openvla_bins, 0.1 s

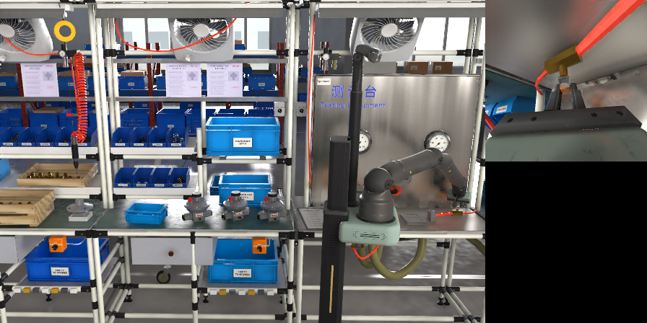R 1187 241 2657, 31 58 75, -87 -13 47, 18. Base. Camera 1676, 0 -97 -25

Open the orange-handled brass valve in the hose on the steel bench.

130 128 127 127 143 133 0 128 128 128
